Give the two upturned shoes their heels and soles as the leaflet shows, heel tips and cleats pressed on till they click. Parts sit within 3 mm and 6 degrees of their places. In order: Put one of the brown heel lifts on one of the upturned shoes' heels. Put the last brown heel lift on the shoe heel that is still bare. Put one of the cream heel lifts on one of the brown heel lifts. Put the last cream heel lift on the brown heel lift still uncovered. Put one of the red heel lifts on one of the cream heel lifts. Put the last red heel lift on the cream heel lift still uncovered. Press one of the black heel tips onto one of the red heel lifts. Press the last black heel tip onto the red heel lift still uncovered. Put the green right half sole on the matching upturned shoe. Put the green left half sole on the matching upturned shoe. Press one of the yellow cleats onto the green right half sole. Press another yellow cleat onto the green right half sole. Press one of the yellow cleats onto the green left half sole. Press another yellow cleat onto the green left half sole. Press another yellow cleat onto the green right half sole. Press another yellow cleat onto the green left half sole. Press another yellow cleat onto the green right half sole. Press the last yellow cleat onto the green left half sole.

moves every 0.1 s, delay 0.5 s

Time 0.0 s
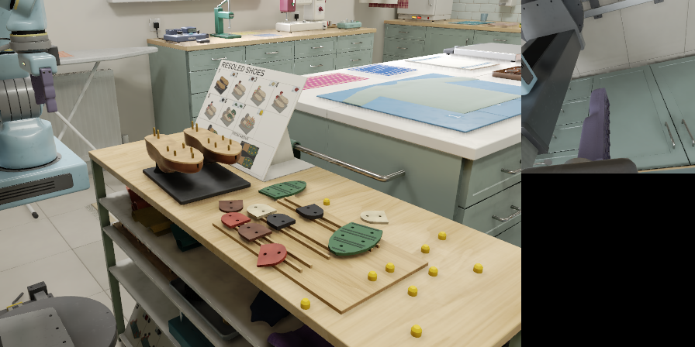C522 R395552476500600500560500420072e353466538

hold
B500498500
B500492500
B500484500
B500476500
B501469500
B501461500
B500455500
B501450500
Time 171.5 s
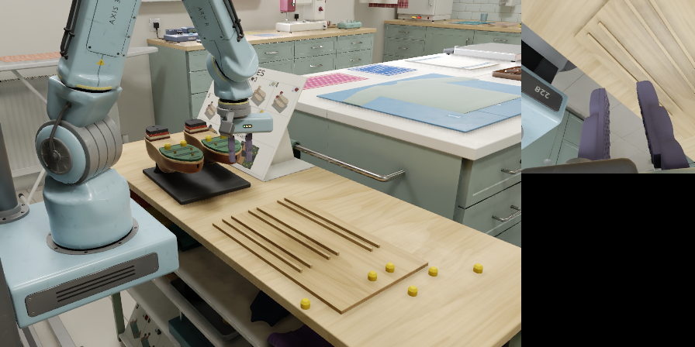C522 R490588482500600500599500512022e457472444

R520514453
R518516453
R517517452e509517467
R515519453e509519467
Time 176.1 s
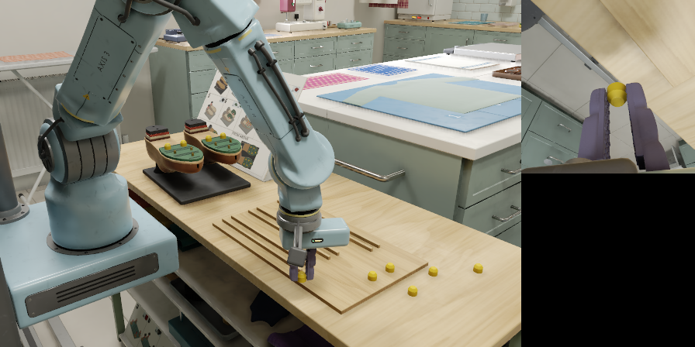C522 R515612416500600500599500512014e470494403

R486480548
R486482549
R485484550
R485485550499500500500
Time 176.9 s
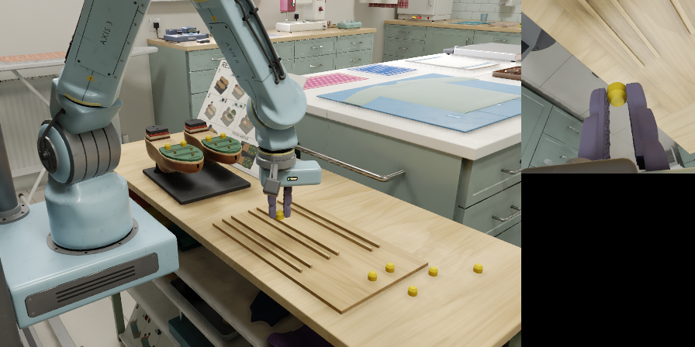C522 R505596450500600500599500512014e464479426

R486490553
R486492553
R485493552
R485493553
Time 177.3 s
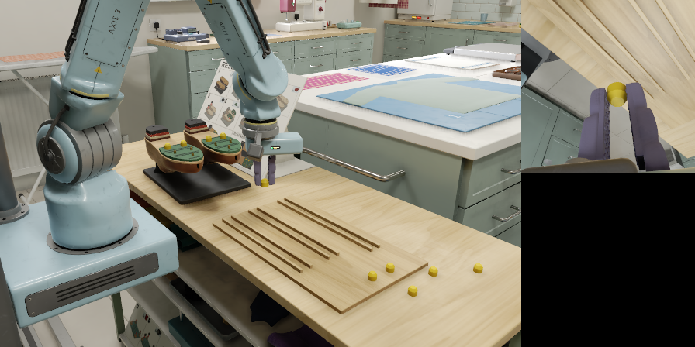C522 R499590473500600500599500512014e462475439

R485494552
R486496554
R486499554500499500500
R486501553e514513532
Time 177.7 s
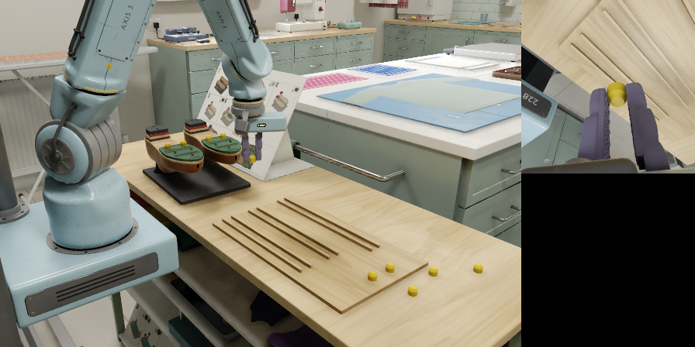C522 R492586497500600500599500512014e463474451

R485503552e514515533
R486508550e513516536
R487512546e511517537
R491513533e508514529
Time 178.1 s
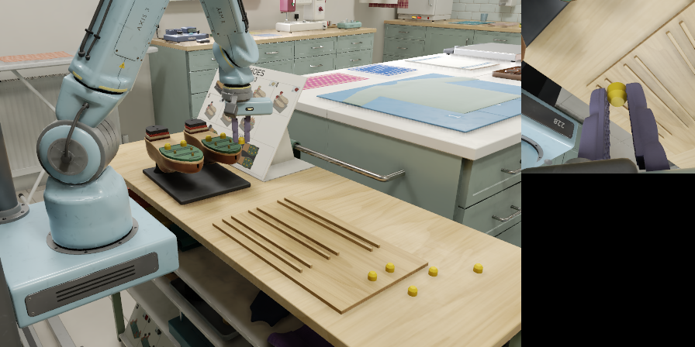C522 R486585521500600499599500513014e467477465

R495511520e506510519
R498506509
hold
hold
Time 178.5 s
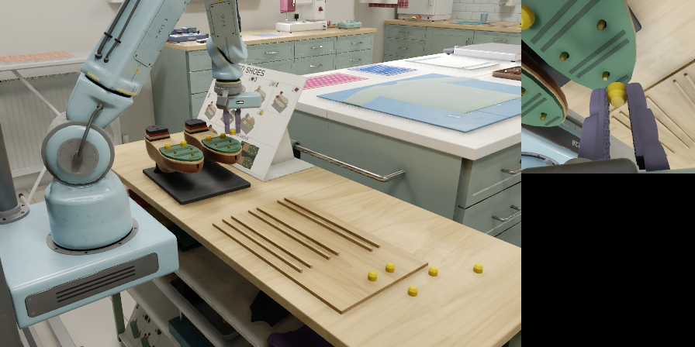C522 R479588543500600499599500513014e473484480

hold
R501501499
R501503499
R501504499
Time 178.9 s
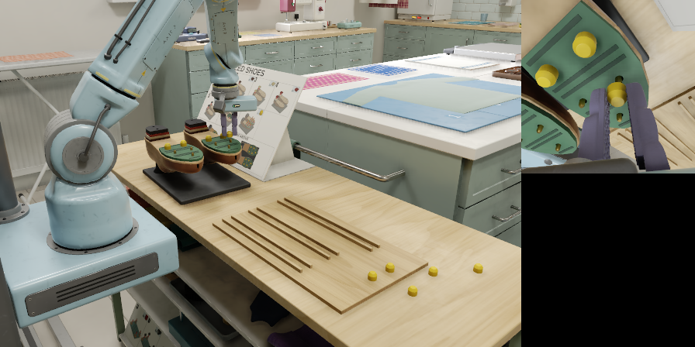C522 R478591548500600499599500513014e475487486

R500505500
R500506500
R500506500
R500506500
R500506499
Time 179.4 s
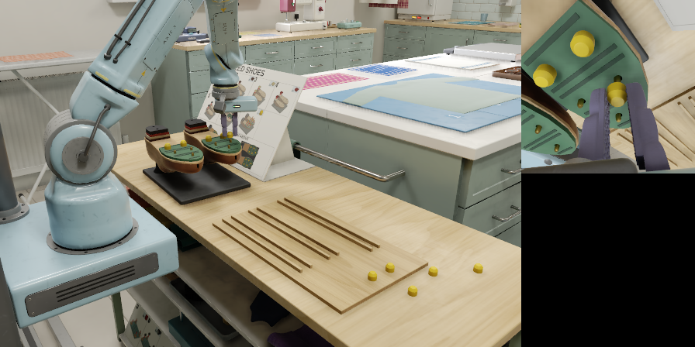C522 R478592548500600500599500513014e475487486

R500504499
hold
hold
R500501499
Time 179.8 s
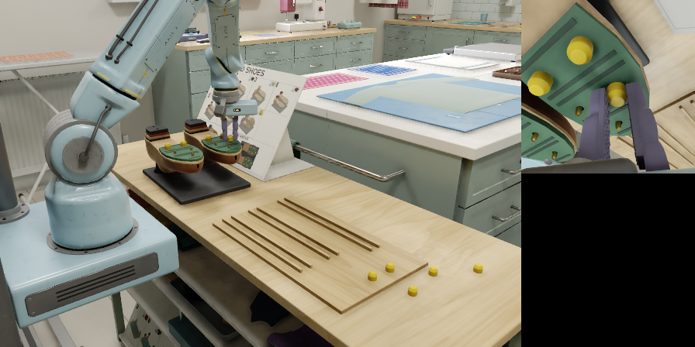C522 R478594548500600500599500513014e476489487

R500499500
R500499500500501500500
hold
hold
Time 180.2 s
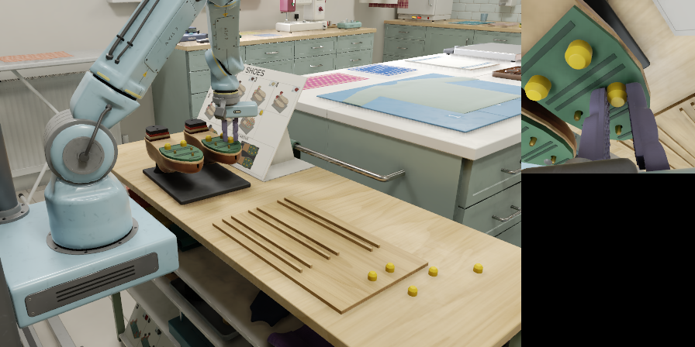C522 R479595548500600500599500513014e476489487

hold
hold
R500499500500500500514
R500499500500500500508
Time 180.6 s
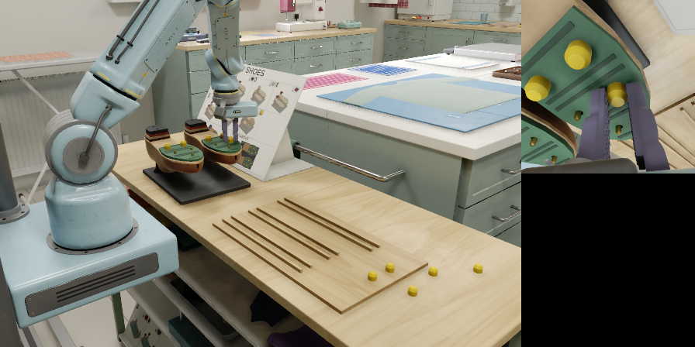C522 R479595548500600500599500512014e476489487

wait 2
R500499500
R499497499
R499493499
R499488499
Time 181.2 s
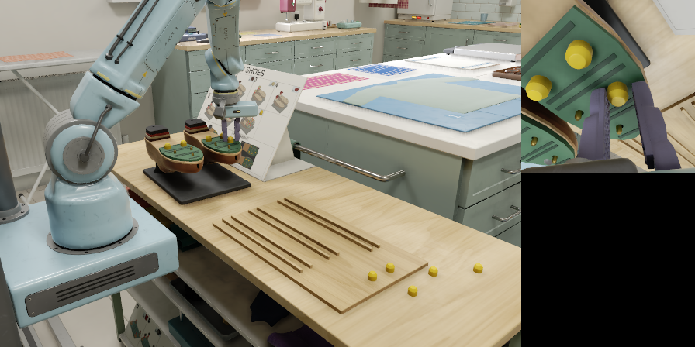C522 R478595548500600500599500512022e476488487

R504486495
R513489488
R524494479
R532498470
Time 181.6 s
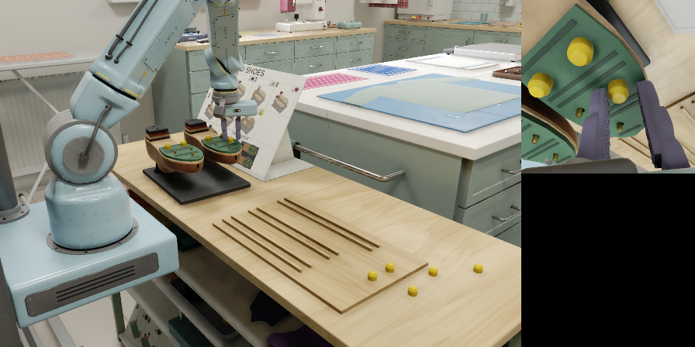C522 R478593548500600500599500512022e475488486

R537500465
R540502463e513502471
R539504464e514504472
R540505463
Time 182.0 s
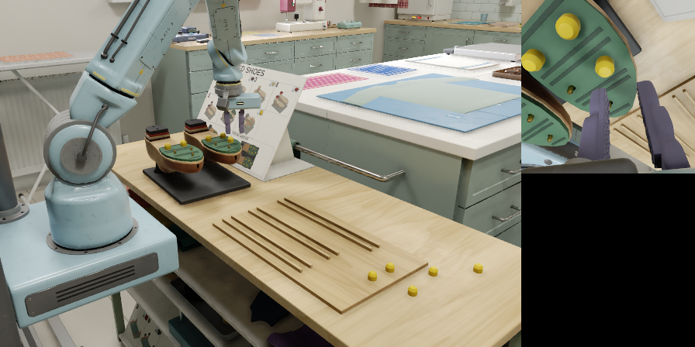C522 R484588543500600500599500512022e474485480

R539505464
R539505465
R540506464
R539507464
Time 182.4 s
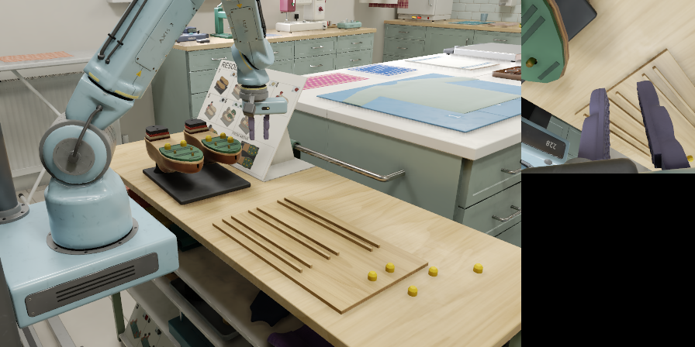C522 R501589527500600500599500512022e479485467

R539507465500500500500e515513476
R539507465
R540508464
R540509464
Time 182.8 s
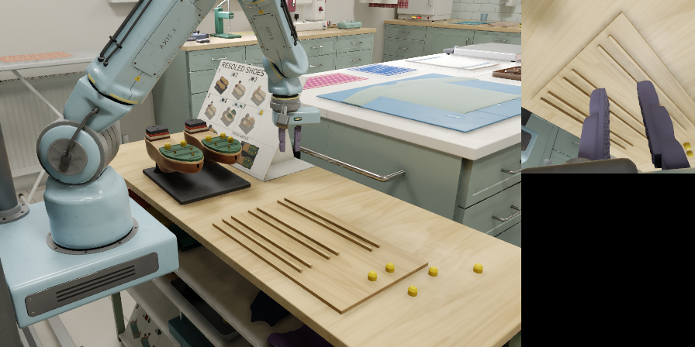C522 R519591510500600500599500512022e485488457

R539509464
R539509464
R539510465
R539510465e516525481
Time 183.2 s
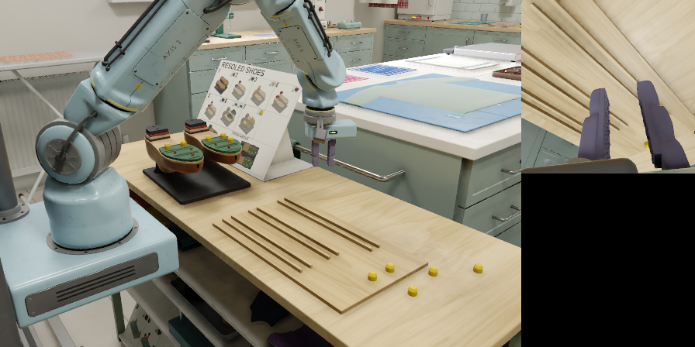C522 R536595494500600500599500512022e491494447

R540511464
R540512463
R539512465
R539513465
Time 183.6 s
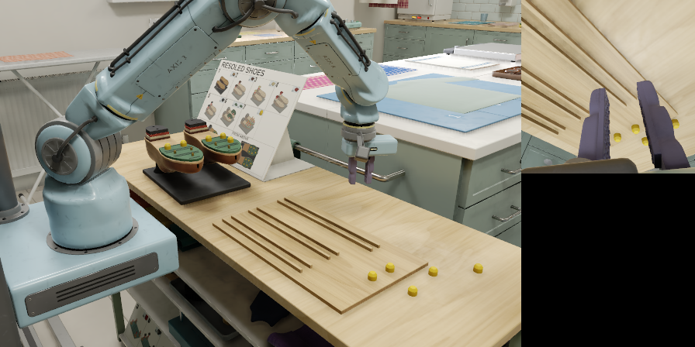C522 R553599478500600500599500512022e497502439

R539514465
R539516465
R537517467
R534519470
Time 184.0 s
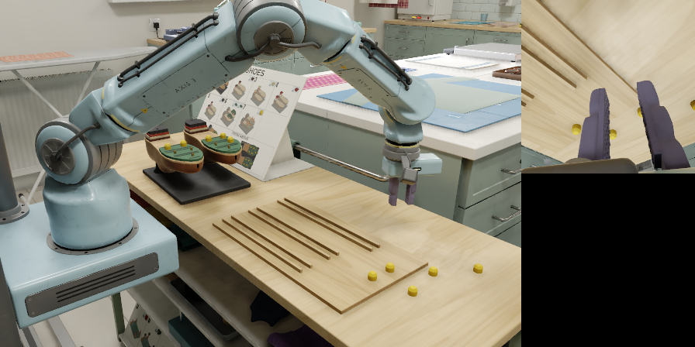C522 R571604462500600500599500512022e505515432

R528518475
R519514483
R511509491
R505505496500500500500
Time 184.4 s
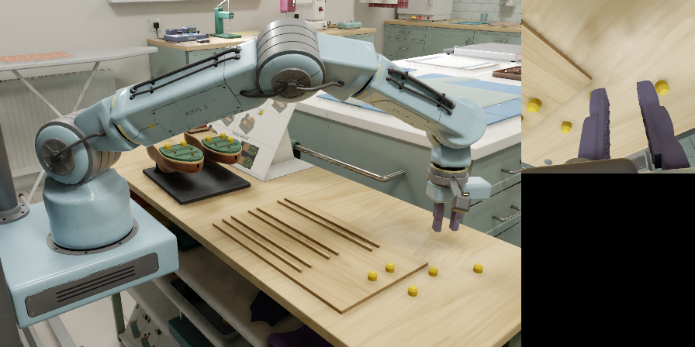C522 R588611447500600500599500512022e512531431

hold
hold
hold
R500504501
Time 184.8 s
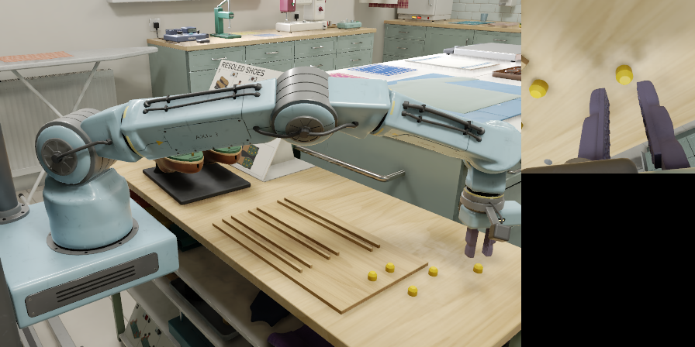C522 R597617438500600500599500512022e517546433

R500509502
R500511502
R500511501
R501509500
R501507500
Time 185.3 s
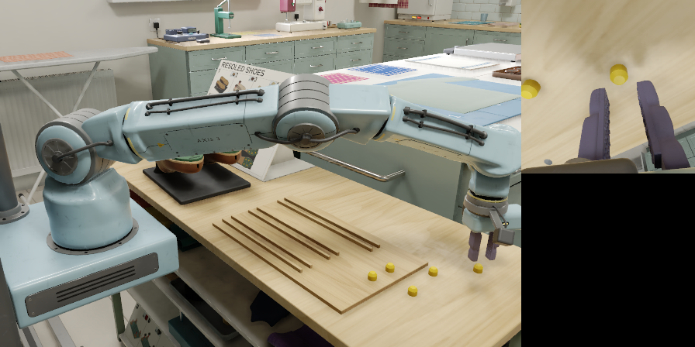C522 R597618438500600500599500512022e517548434

R500504500
hold
hold
R500500500500500500478
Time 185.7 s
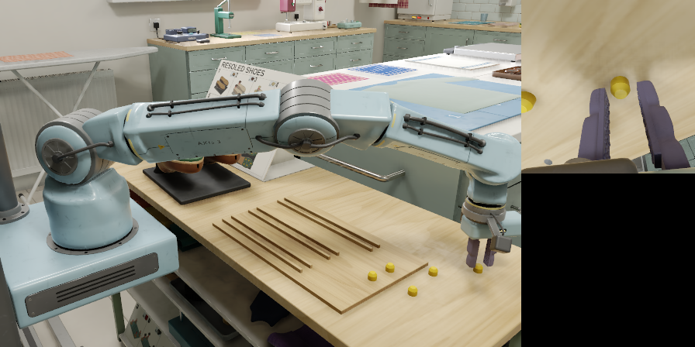C522 R597622439500600500599500512022e518551434

hold
hold
hold
R500499500
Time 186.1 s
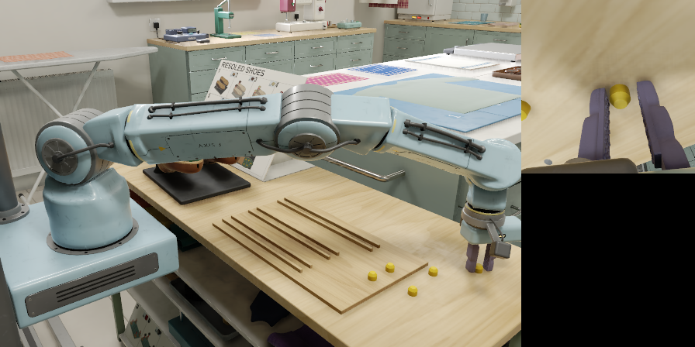C522 R597624439500600500599500512022e518551434

R500496500
R499491500
R497484501
R496478503
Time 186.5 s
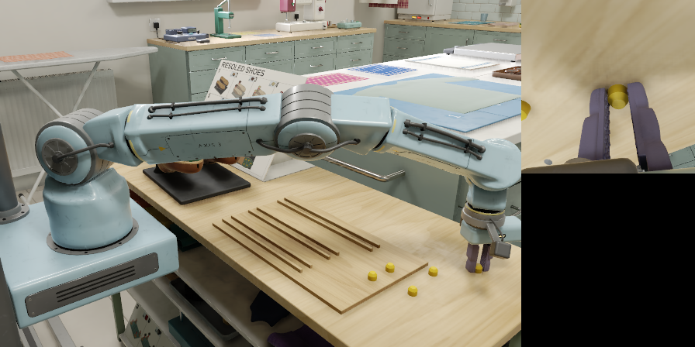C522 R597624439500600500599500512015e518551434

R495477504e495481494
R495483505e495485495
R497491503
hold
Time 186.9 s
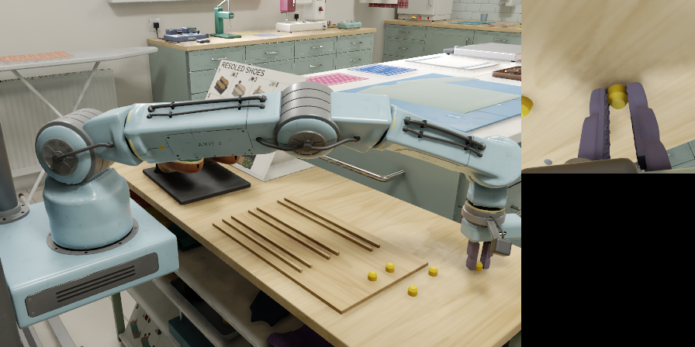C522 R597621439500600500599500512015e518548434

hold
hold
R493495505
R485489511
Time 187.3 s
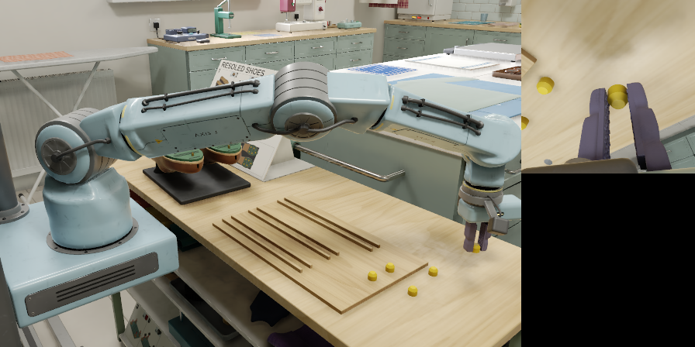C522 R595613440500600500599500512015e516541432

R476482519
R468480526
R461479530
R458480532
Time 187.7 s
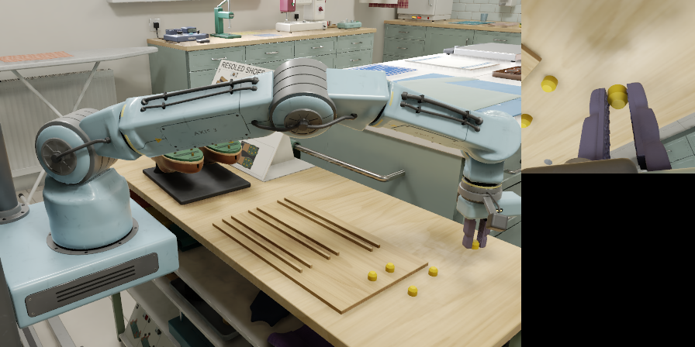C522 R594612441500600500599500512015e515539432

R459483533
R459485533e480468505
R458486533e481470506
R457487534e481471510
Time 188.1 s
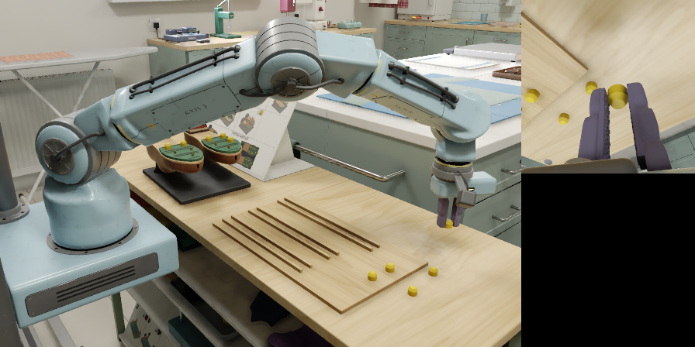C522 R580603452500600500599500512015e508521430

R458488535e481473513
R458489534e481476514
R458489534e481478515
R457490534
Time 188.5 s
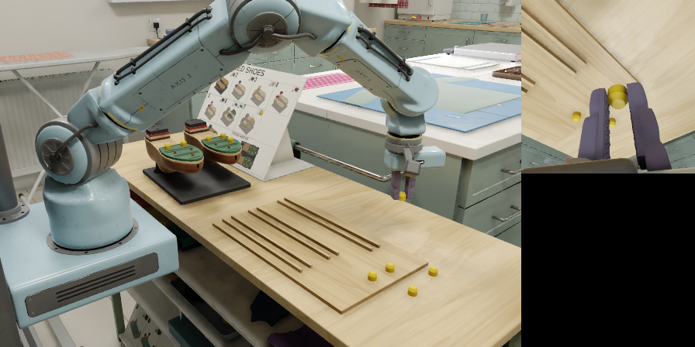C522 R562597467500600500599500512015e499505433

R458491533
R458491534
R458492534
R458494534
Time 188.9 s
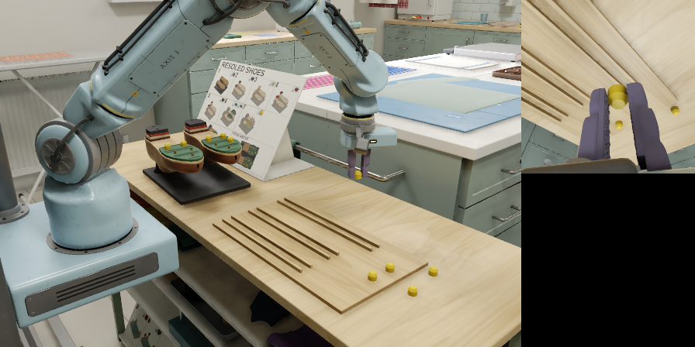C522 R543591482500600500599500512015e490494439

R457494534e486488519
R458495533e487490519
R457496534500500500500e486491522
R456497535e487493523
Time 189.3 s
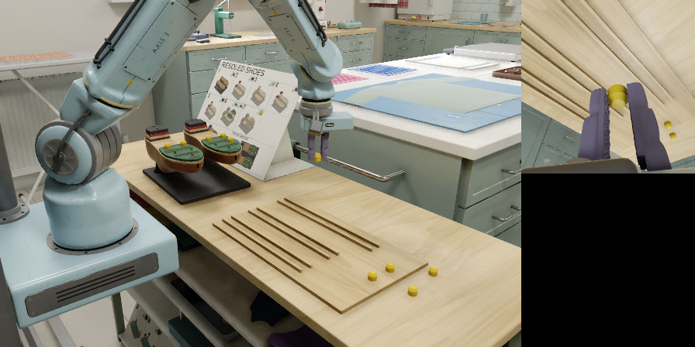C522 R524587497500600500599500512015e482486448

R458498534
R459500534
R457503534
R457505534
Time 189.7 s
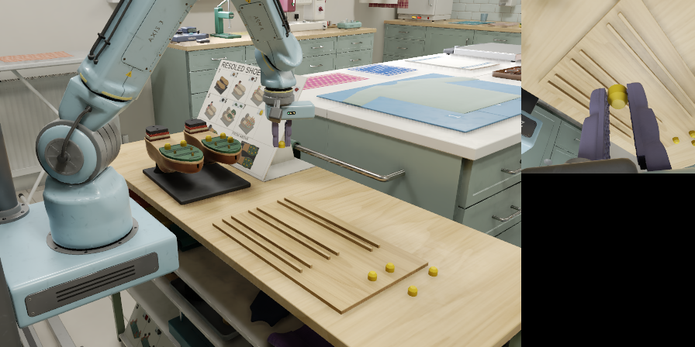C522 R505585513500600500599500512015e475481457

R460508532
R464511529
R475512521
R484510514
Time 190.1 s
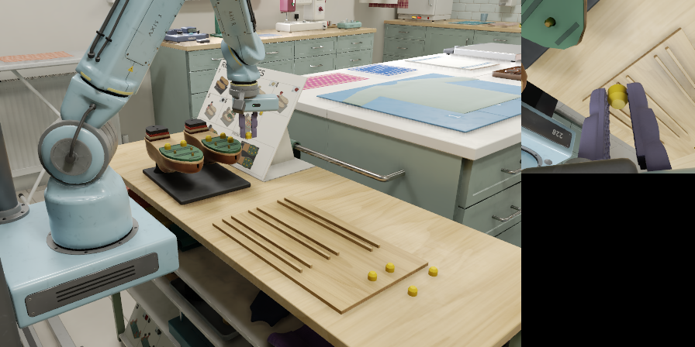C522 R486585528500600500599500512015e470479469

R492506507
hold
hold
R501501500
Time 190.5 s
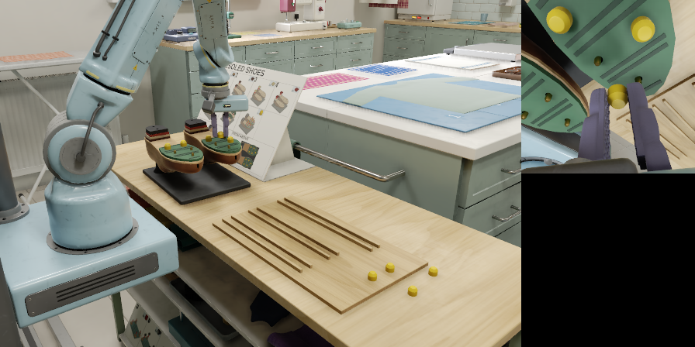C522 R471590540500600500599500512015e468481481

R502503500
R502504500
R501505500
R500506500e505504502
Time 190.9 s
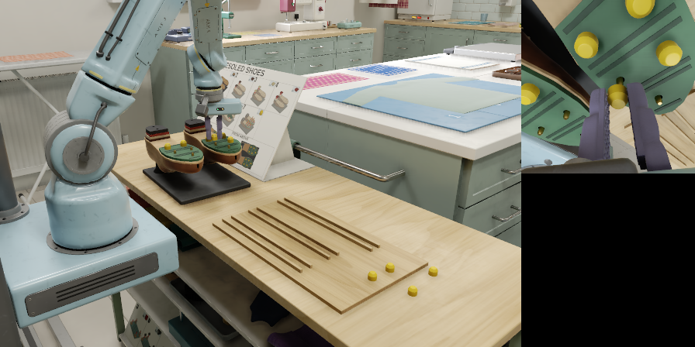C522 R469591542500600500599500512015e468482484

R500506500
R500506500
R500506500
R500504500
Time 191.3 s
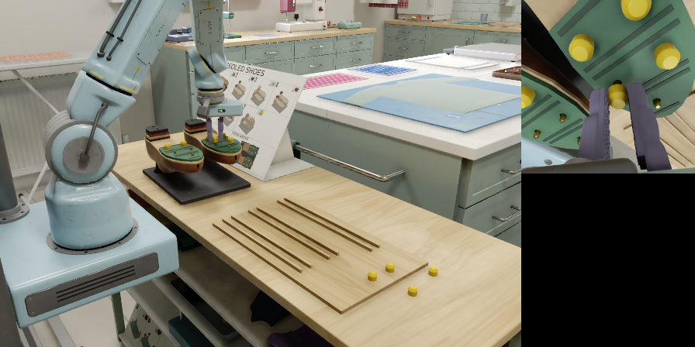C522 R469593542500600500599500512015e469483485

R500504500
hold
hold
R500501499
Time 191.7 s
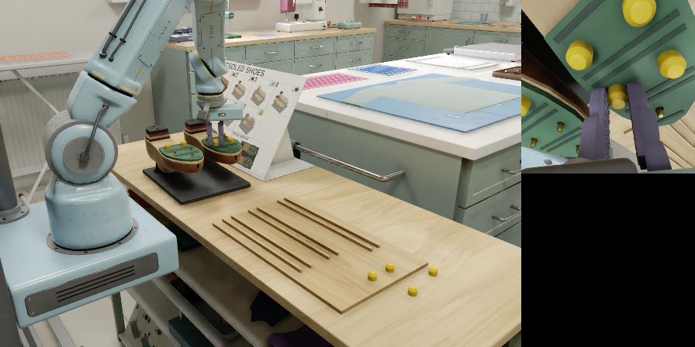C522 R469595542500600500599500512015e471485486

R500499499
hold
hold
hold
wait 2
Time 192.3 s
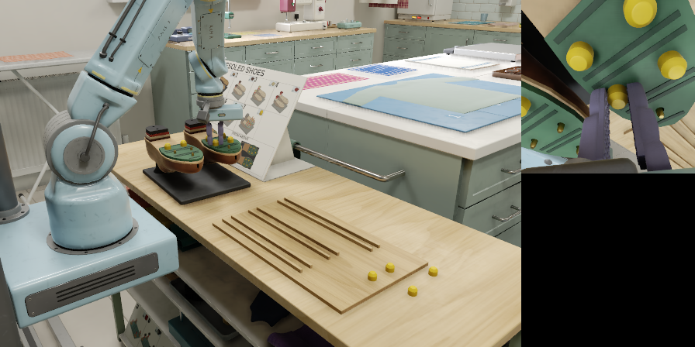C522 R469595542500600500599500512015e471484486

R500498499500500500514
R500498499500500500507
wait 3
R499498500
R499493500
R499487500
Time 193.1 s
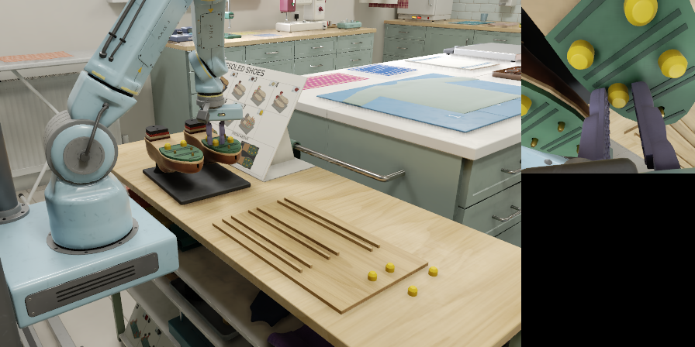C522 R469595542500600501599500512022e471484485

R505486495
R513489487
R523494477
R531498469
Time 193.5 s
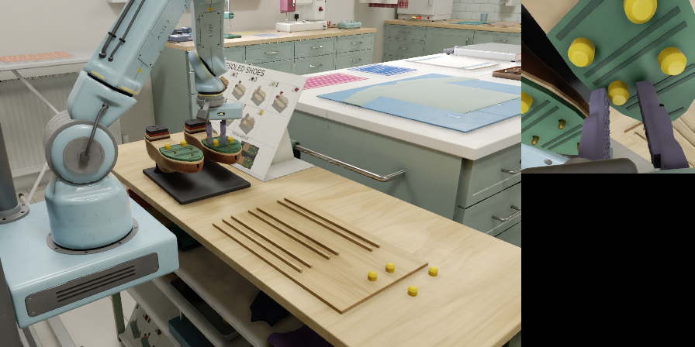C522 R469593542500600501599500513022e470483484

R537501463
R538503462e511501471
R538504462e512503472
R539505462e512504473
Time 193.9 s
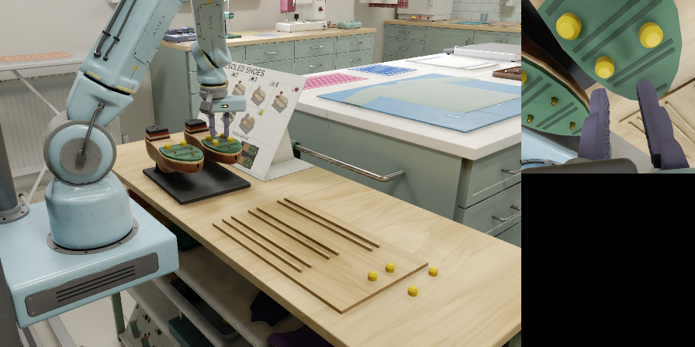C522 R474588537500600501599500513022e469481477

R539506462
R539507462
R538507463
R538507463
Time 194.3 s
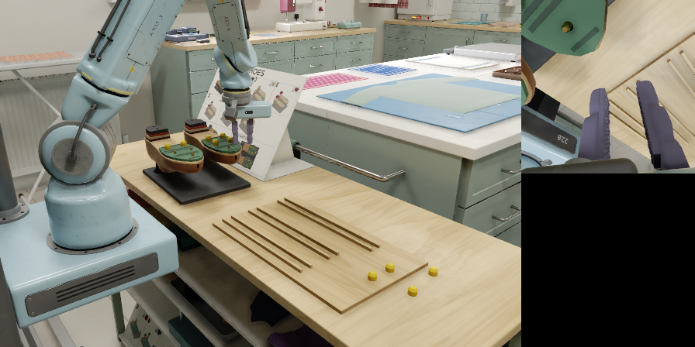C522 R491589520500600501599500512022e473480465

R538508463
R538508463
R538509463e515515475
R538509463e515517475
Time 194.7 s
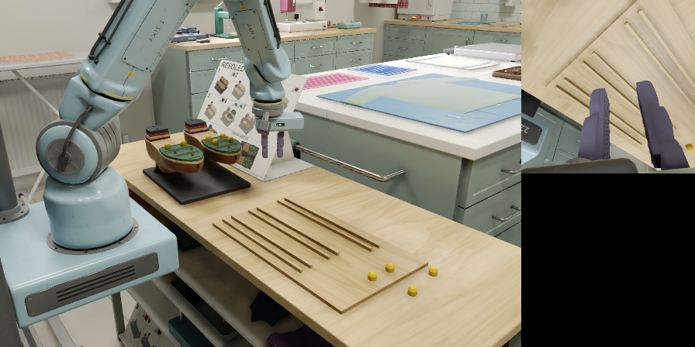C522 R508592503500600501599500513022e478483453

R539510462e515518476
R539511463e515519478
R537511464e515520480
R538512464e515522480
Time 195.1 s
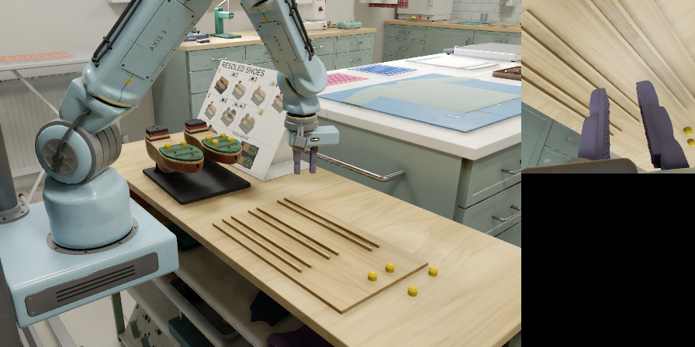C522 R525596486500600500599500513022e484489442

R539513462
R538514463
R537514464
R537516464
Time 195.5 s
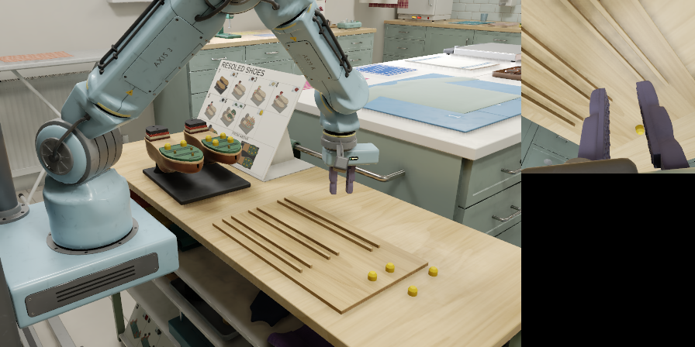C522 R542601470500600500599500513022e491497432

R536518466
R534519467
R527518473
R519515482
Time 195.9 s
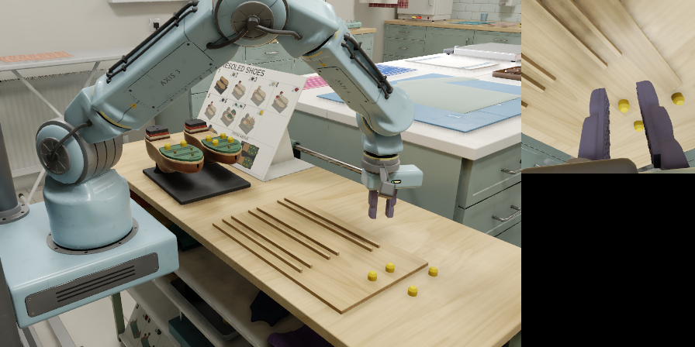C522 R559607453500600500599500512022e498509425

R510510491
hold
hold
hold
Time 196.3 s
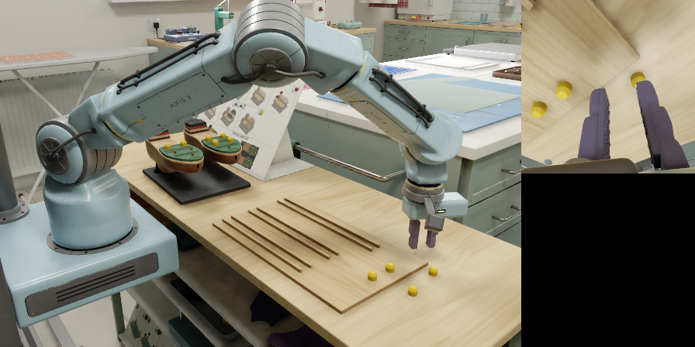C522 R573615439500600500599500512022e505522420

R501500500
hold
hold
R499504500
